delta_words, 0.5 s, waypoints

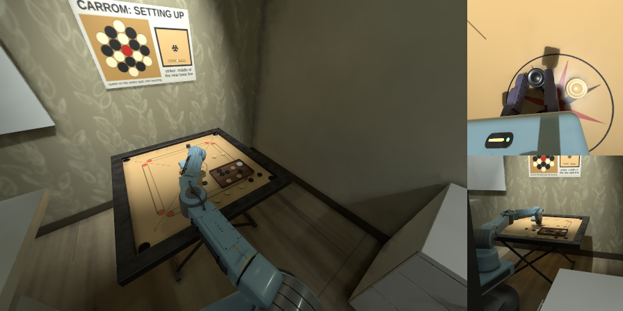R -290 614 809, -46 72 52, 74 0 67, 30. Base. Camera 1132, 0 56 83, 100 0 0

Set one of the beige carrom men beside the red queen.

R down 1 away 1 open 15 B500500500
